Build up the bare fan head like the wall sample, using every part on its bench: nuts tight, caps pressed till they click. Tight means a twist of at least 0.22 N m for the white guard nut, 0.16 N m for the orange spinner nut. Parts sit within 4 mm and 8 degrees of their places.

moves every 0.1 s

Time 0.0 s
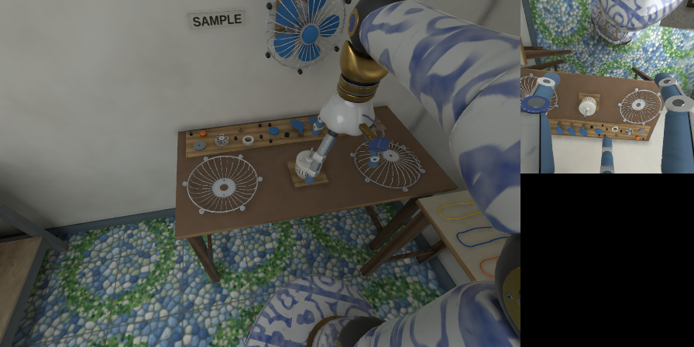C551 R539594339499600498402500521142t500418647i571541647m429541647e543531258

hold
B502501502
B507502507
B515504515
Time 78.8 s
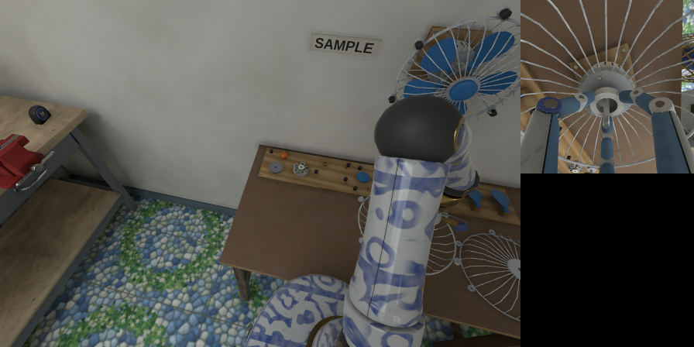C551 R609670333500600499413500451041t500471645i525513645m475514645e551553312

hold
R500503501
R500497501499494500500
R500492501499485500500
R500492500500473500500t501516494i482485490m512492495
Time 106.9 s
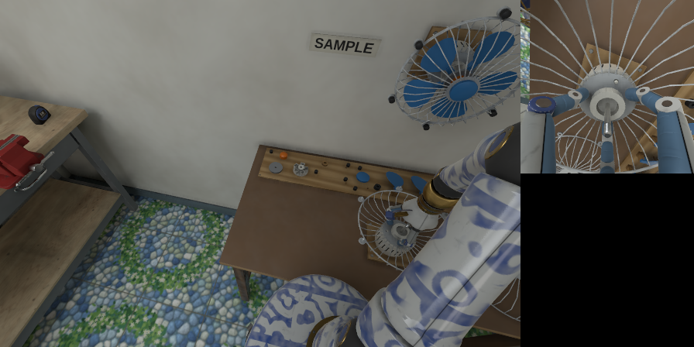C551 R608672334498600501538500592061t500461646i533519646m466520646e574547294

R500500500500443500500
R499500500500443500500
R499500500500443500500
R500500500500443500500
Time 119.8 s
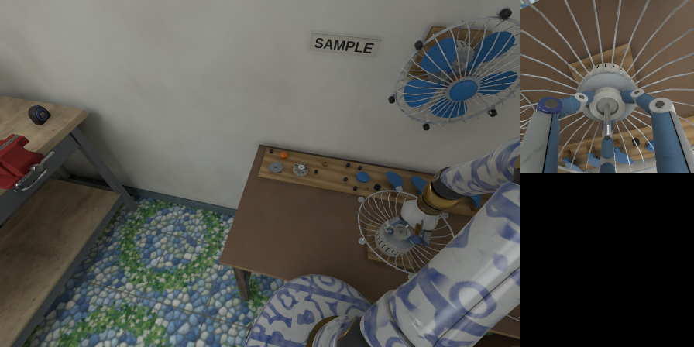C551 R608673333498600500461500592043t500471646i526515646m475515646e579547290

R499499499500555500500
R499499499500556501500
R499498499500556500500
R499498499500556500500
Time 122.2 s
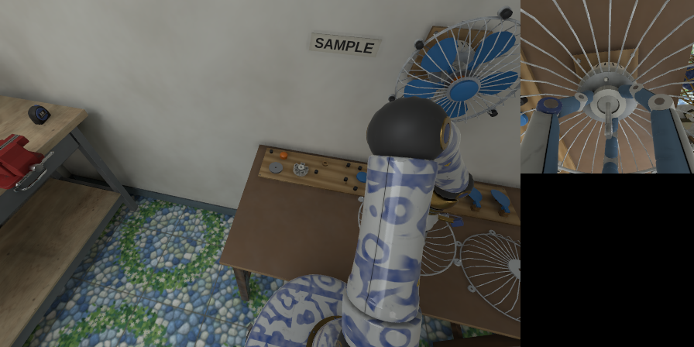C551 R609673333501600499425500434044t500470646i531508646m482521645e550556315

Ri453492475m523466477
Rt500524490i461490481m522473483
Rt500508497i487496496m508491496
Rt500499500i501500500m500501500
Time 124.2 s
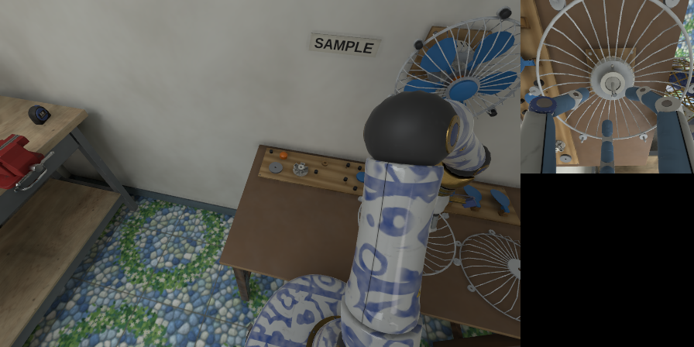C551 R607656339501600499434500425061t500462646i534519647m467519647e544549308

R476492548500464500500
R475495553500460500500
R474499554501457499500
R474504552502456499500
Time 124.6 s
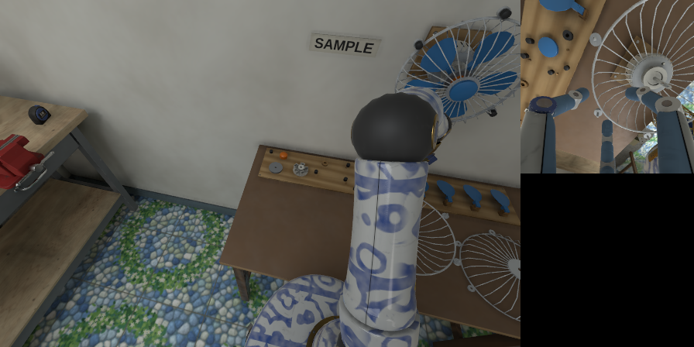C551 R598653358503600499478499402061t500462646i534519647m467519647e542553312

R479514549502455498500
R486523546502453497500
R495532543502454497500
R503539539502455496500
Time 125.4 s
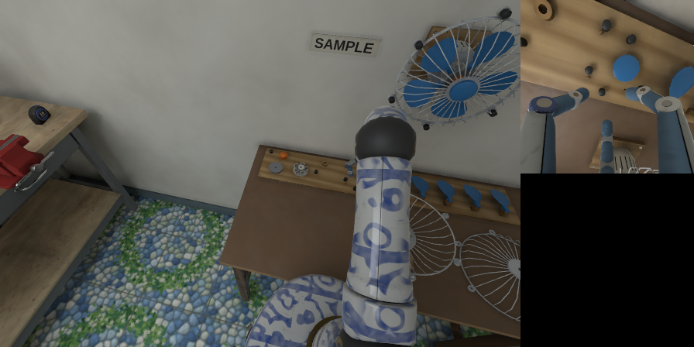C551 R596679391508599507591496459061t500462646i534519647m467519647e556576329

R544523499499453497500
R540513498498457497500
R530507498499466497500
R519503498500477498500
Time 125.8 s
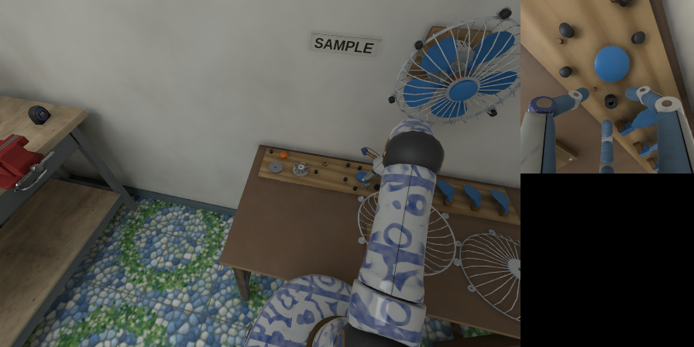C551 R614688392507599509595491529061t500462646i534519647m467519647e571583328

R510500499500489499500
hold
R500500500500500500500
hold
R500501500t500502500i497499500m502499500
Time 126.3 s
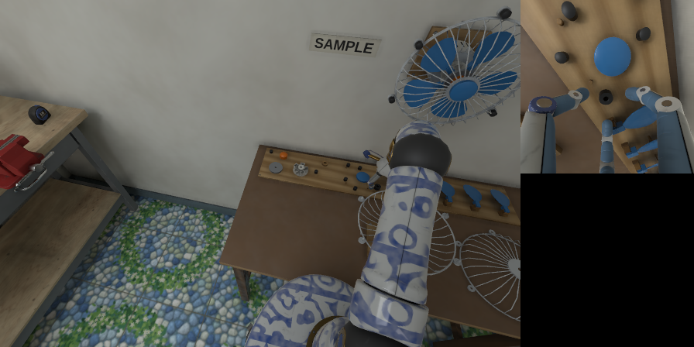C551 R617688391507599509592490538061t500462646i534519647m467519647e574583328

R500506500t500505500i495498500m504498500
R499510499i495497500
R499510499t500505500i496497500m504498500
R499508500t500504500i496497500m504497500
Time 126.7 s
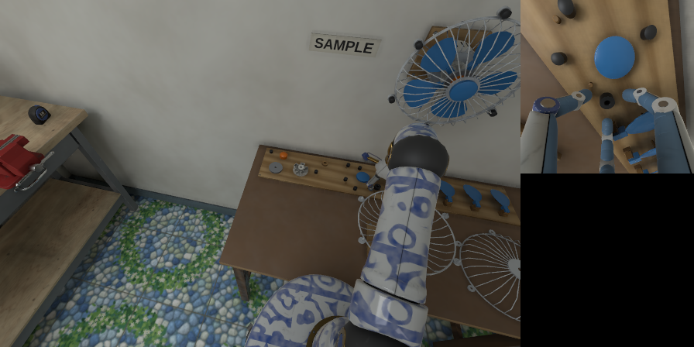C551 R616691391507599509592490538051t500467646i529517647m470517647e574585328

Ri495497499m504497499
Rt500512496i484491494m516491494
Rt500502499i496498499m503498499
R500500500t500499501i503502501m498501501
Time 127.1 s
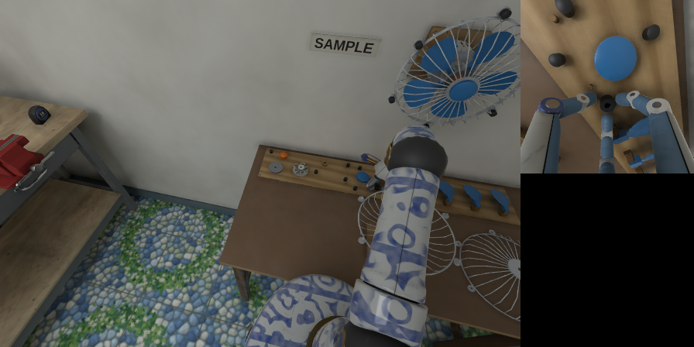C551 R616692391507599509592490538029t500475644i518510644m481511643e574586329

Rt500497502i503502503m496502503
Rt500502502i499500502m501500502
hold
Rt500505500i496498500m504498500
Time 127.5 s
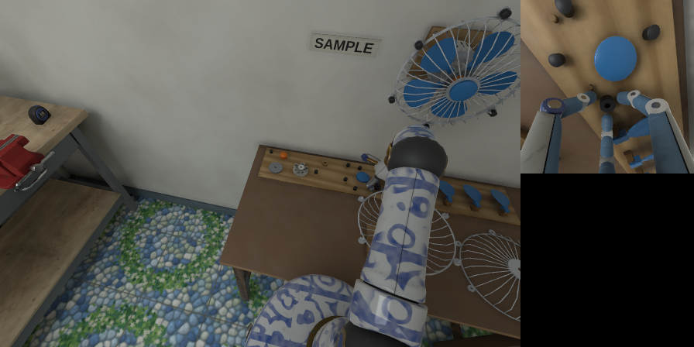C551 R616693391507599509592490538036t500473647i522513647m477513647e574586329

Rt500506500i495497500m504497500
Rt500506500m504497500
Rt500505500i496497500m504498500
Rt500506500i495497500m505498500
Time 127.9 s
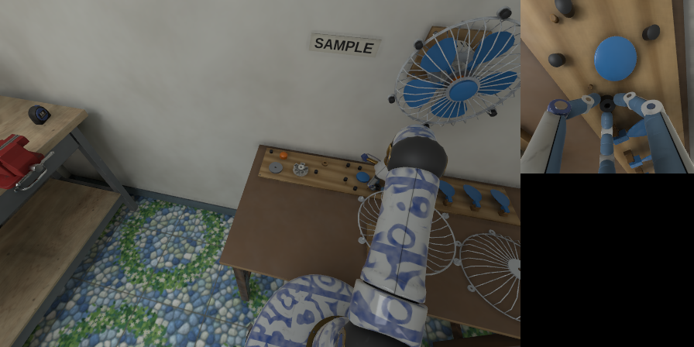C551 R616693391507599509592490538025t500480647i517510647m481510647e574586329

Rt500506500i495497500m505498500
Rt500501499i498499499m501499499
Rt500504497i494496496m505497497
Rt500507496i490494494m509494495
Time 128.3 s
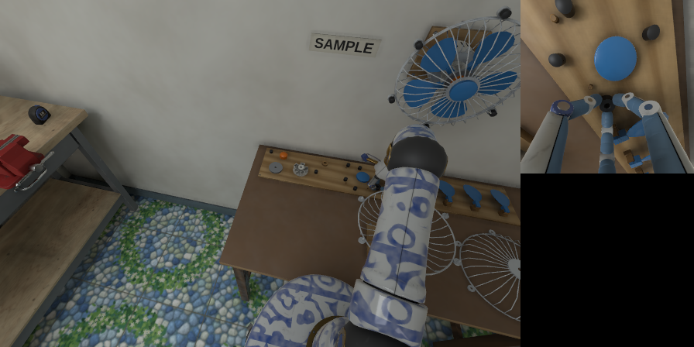C551 R616693391507599509592490538020t500482647i515509647m483509647e574586328

Rt500509496i488493494m512494494
Ri489494494
hold
Rm510495495
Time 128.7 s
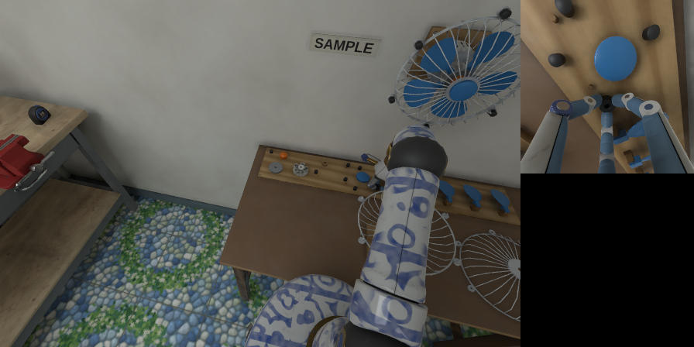C551 R616693391507599509592490538018t500483646i514508646m484509646e574586329

hold
R499498500
R496491499
R488484497
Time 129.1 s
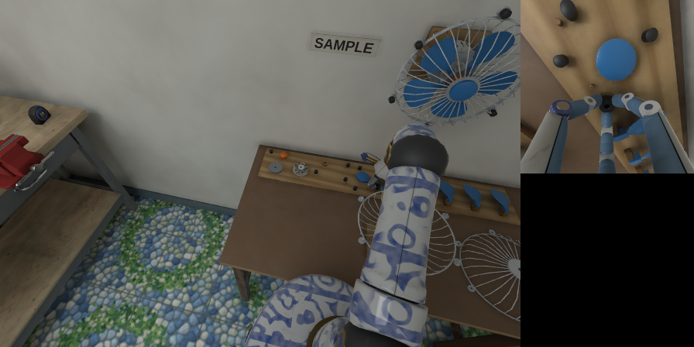C551 R615691391507599509592490538018t500483646i514508646m484509646e573585328

R469485495
R451490496
R444487505
R447479514
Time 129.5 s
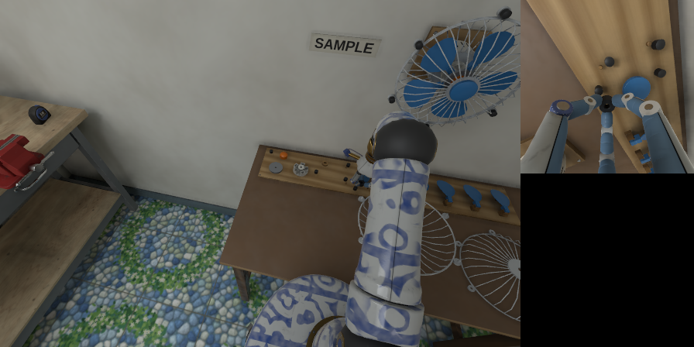C551 R598685391507599510592490538018t500483646i514508646m484509646e562575327

R459469521
R471462520
R484458503
R495457482
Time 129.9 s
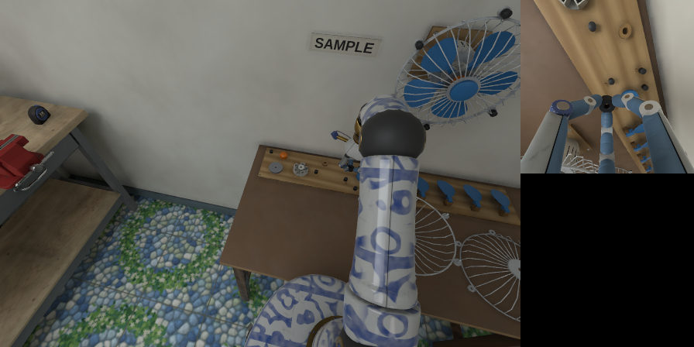C551 R584670397507599510592490538018t500483646i514508646m484509646e553568324

R507464462
R516473450
R522480447
R524485447
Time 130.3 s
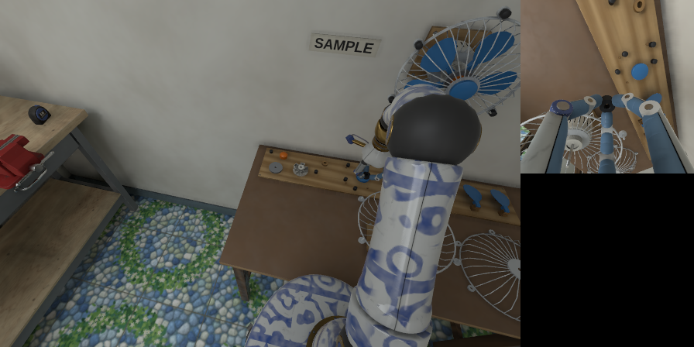C551 R591657376507599510592490538018t500483646i514508646m484509646e554552310

R524489446i490493494m511495495
R523491446
R522492445
R523494445
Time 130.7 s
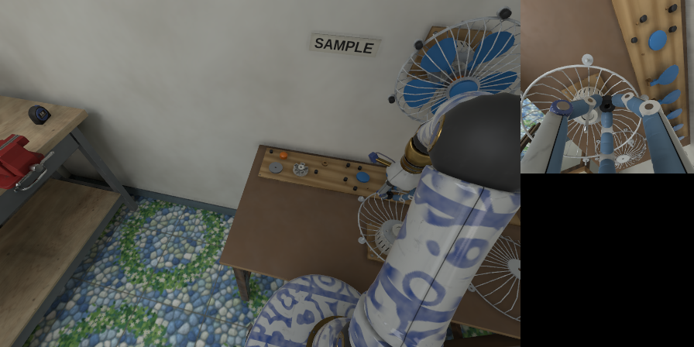C551 R599653356507599510592490538018t500483646i515508646m485509646e556542296

R523497447
R521501452
R515507466
R509510481
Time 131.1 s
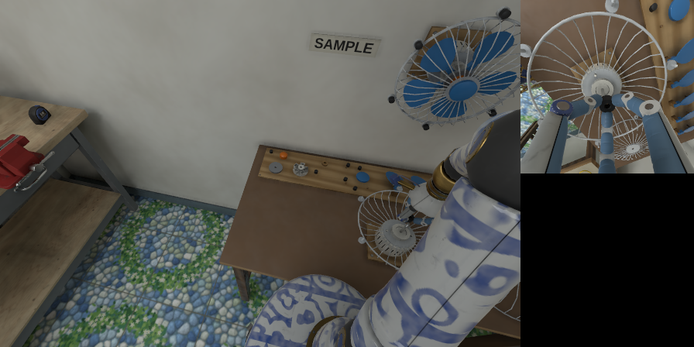C551 R607653337507599510592490538018t500483646i515508646m485509646e559538286

R504508493
hold
hold
hold
R501501500498500501500
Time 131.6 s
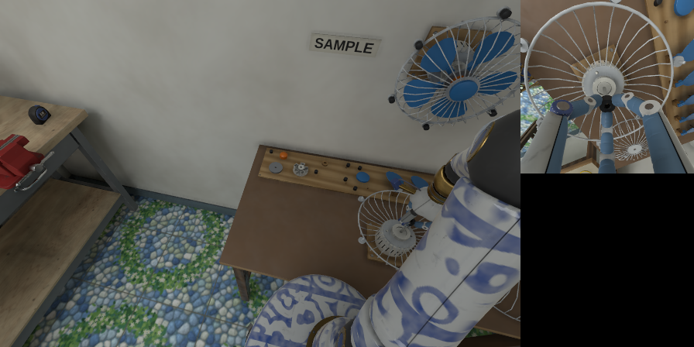C551 R608655335507599509592490538018t500483646i515508646m485509646e560539287

R501503499497500503500
R501504499497500502500
R501504499
R500505499500500500500
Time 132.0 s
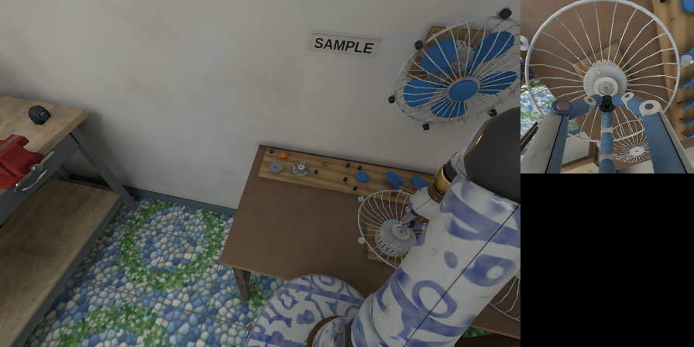C551 R608657334504600506592494538018t500483646i515508646m485509646e561540289

R501507499
R501511500
R501515500
R501515499
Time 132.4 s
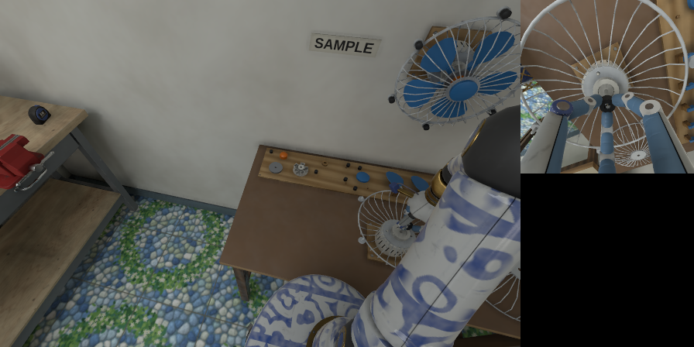C551 R609662334504600506592494538018t500483646i515508646m485509646e563542291

R501515499i489495495
R500515500
R499515500
R500512500
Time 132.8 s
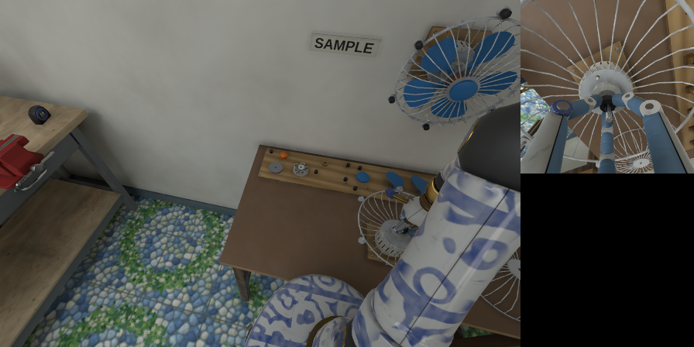C551 R609668334504600506592494538018t500483646i515508646m485509646e565544295

R501509499
hold
R501503500
hold
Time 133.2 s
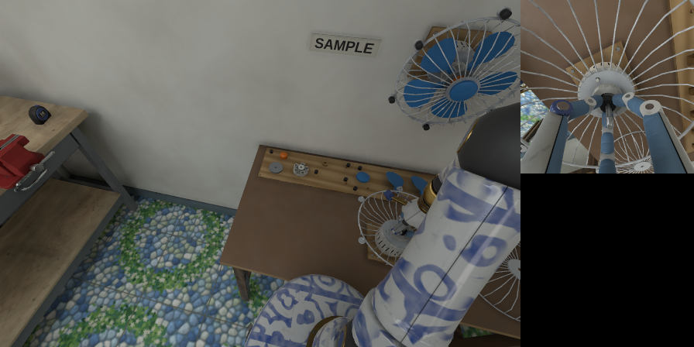C551 R609670334504600506592494538018t500484646i515509646m485509646e566545296

hold
Rt500503499i494497498m505497498
Rt500499500i500499500m500499500
R501502500i501500500m499500500
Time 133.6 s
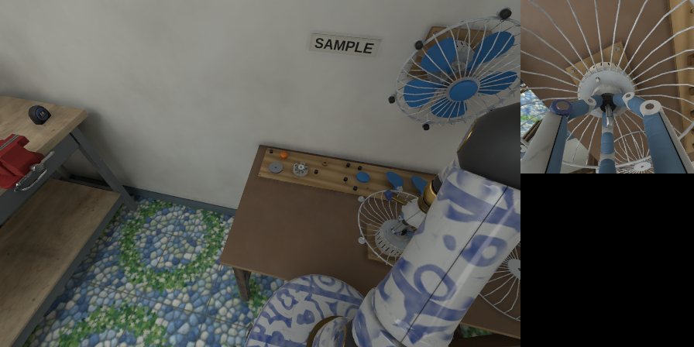C551 R609670334504600506592494538019t500484645i516509647m485509646e566545296

Rt500498500i501501499m499501499
Rt500497500i501501499m498501499
Rt500496501i502502500m497502500
Rt500488502i508505500m492504501
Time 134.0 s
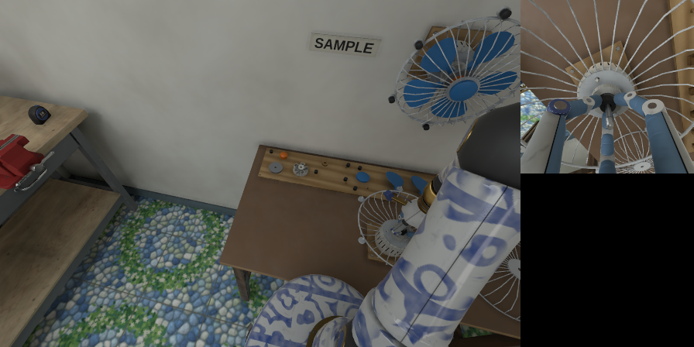C551 R609670334504600506592494538023t500482645i518510646m483511646e566545296

Rt500480502i512507500m488507501
Rt500471501i515509500m481510500
Rt500466500i516510500m476513500
Rt500476499i516510500
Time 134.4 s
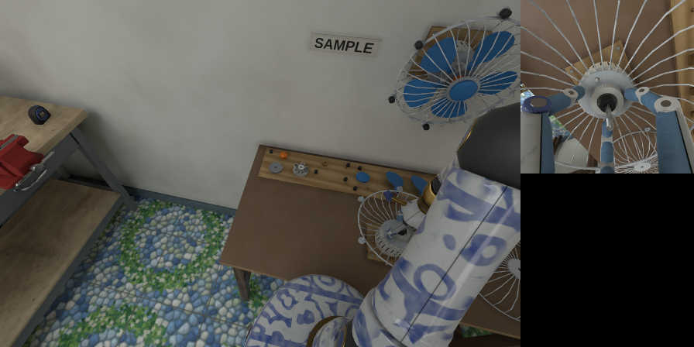C551 R609670334504600506592494538065t500455646i532518647m466520646e566545296

Rt500489500i515509500m487508500
Rt500498501m494504500
Rt500502501
Ri502501500
hold
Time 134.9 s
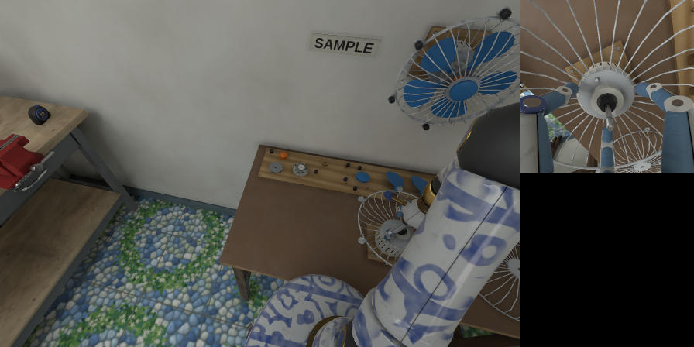C551 R609670334504600506592494538092t500446646i547527647m453527646e566545296

R500494500
R500483500
R500476501
R499474501
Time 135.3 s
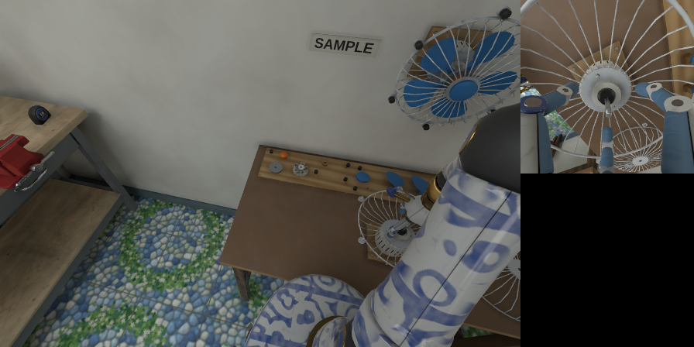C551 R609664334504600506592493538092t500446646i547527647m453527646e564543293

R496476507
R490480517500499500500
R484488531500498500500
R479495544499497500500
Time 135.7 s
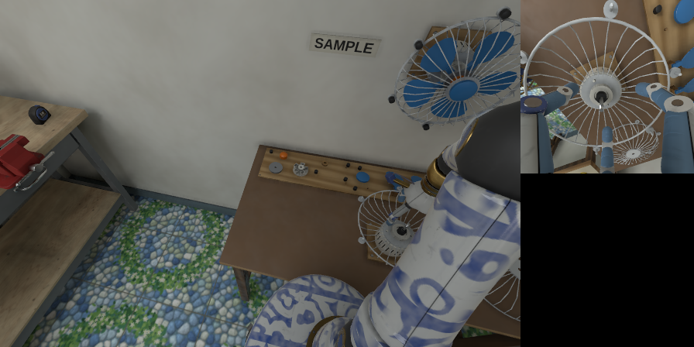C551 R606656339505600507592493539092t500446646i547527647m453527646e560541292

R475499552499496500500
R472500554500496500500
R470499553501496500500
R470500553501495500500
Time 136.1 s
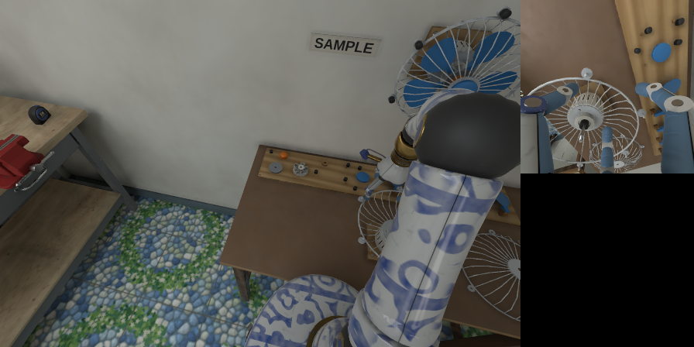C551 R594656364504600506589494545092t500446646i547527647m453527646e556547303

R469505552501495500500
R468513549501496500500
R467523542
R468533535
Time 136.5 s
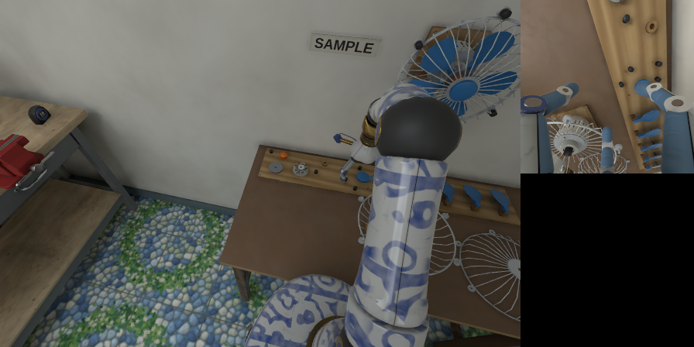C551 R582659382504600506587494550092t500446646i547527647m453527646e552557316

R466536531500500501500
R462533529
R460529530500500501500
R459525532500499501500
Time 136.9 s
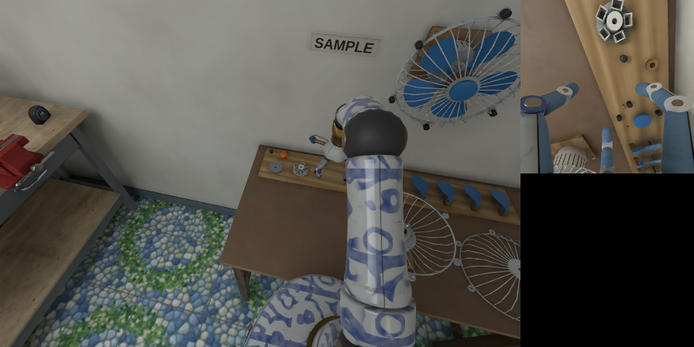C551 R564675398503600504587495550092t500446646i547527647m453527646e546571327

R458523533499498502500
R456522532499498502500
R461519527499498502500
R471515520
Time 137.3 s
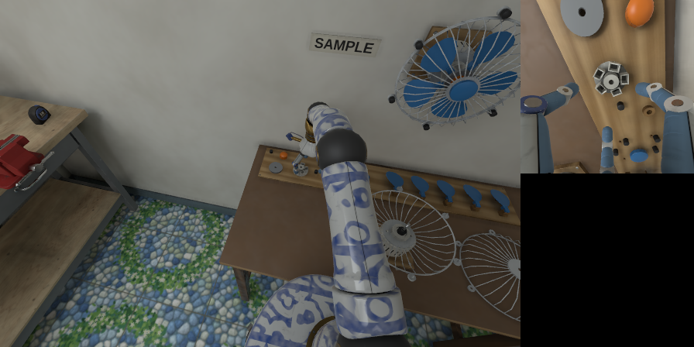C551 R546684410501600501585499552092t500446646i547527647m453527646e540589335

R483510511
R493504504501500501500
hold
hold
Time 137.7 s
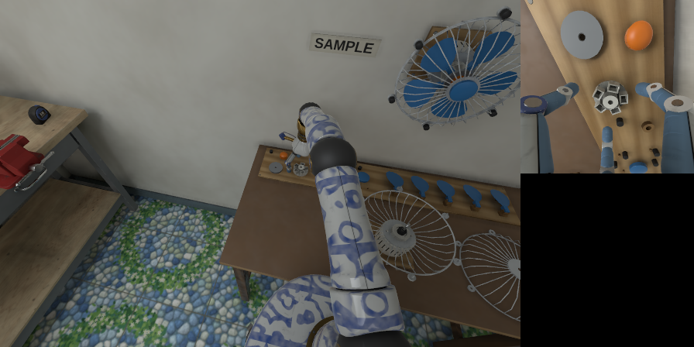C551 R541686414500600502585499552092t500446646i547527647m453527646e538594337

hold
R500500500
hold
R500502500
R500504500
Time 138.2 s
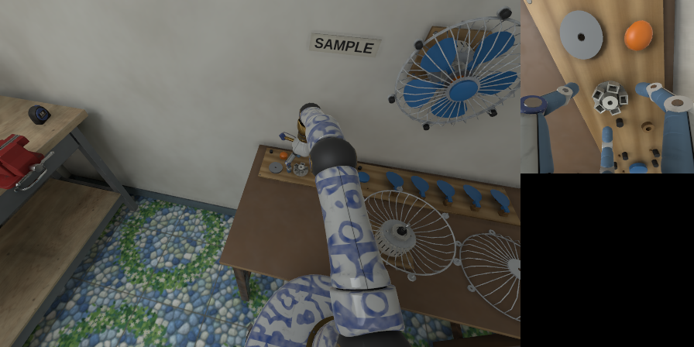C551 R541687414500600502585499552092t500446646i547527647m453527646e538594337

R500509500
R500513501
R500512501
R500508500
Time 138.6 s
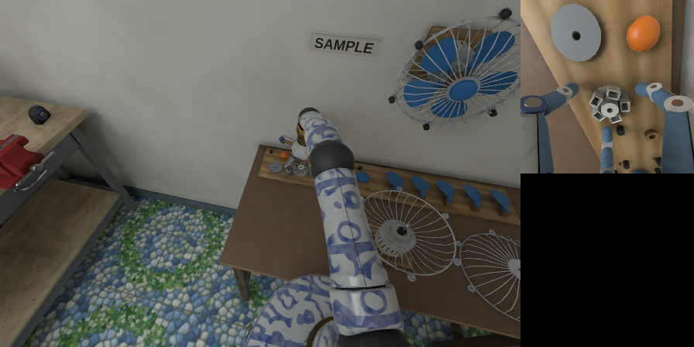C551 R541692414500600502585500552092t500446646i547527647m453527646e538598338

hold
hold
hold
Rt500505500i496497500m504497500
R500500500
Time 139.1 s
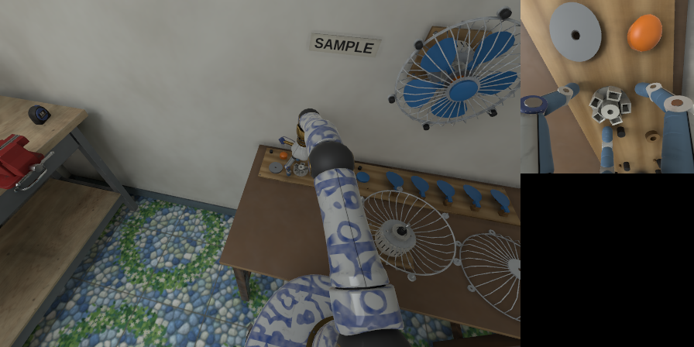C551 R541692414500600502585499552088t500448646i545526647m455526646e538598338

Rt500505500m505497500
Rt500505500i496498500m505497500
Rt500505500i496498500m504498500
Rt500505500i496498500m504498500
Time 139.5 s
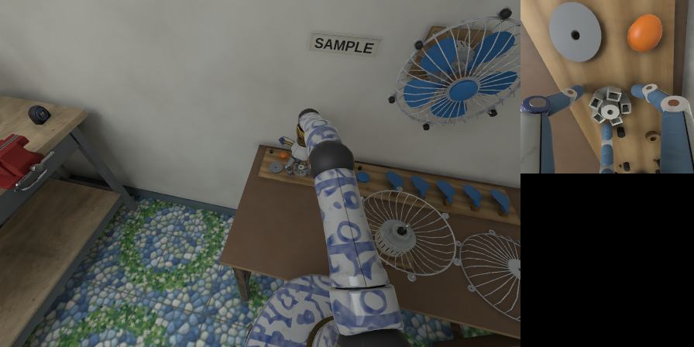C551 R541692414500600502585499552078t500454646i541524647m459523646e538598338

Rt500505500i496498500m504498500
Rt500505500i496498500m504498500
Rt500505500i496498500m504498500
Rt500505500i496498500m504498500
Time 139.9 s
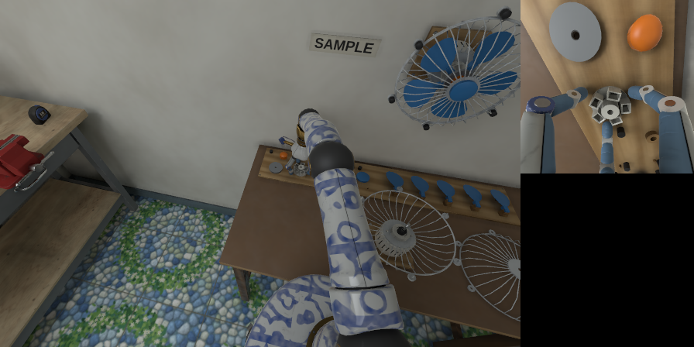C551 R541692414500600502585499552067t500460646i537521647m464521646e538598338

Rt500504500i496497500m504497500
Rt500504500i496497500m504497500
Rt500504500i495497500m504498500
Rt500504500i495498500m504498500
